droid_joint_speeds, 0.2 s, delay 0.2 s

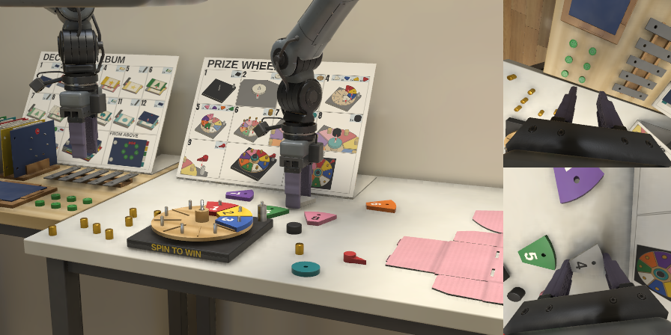R joints 80 6 -129 64 -50 7 -117, 518 -89 15, -1 0 -100, 100 2 -1, 57. L joints 88 59 -120 113 -61 -13 60, 379 322 109, 0 0 -100, 99 17 0, 38. Torso joints 597. Base. Camera -765 -542 421, 89 39 -24, 40 -92 -1

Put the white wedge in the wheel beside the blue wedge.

[0.03, 0.44, 0.62, 1.05, -0.57, -0.64, 2.21, 0.50, 0.00, 0.00, 0.00, 0.00, 0.00, 0.00, 0.00, 0.59, -0.001, 0.000, 0.000, 0.00]
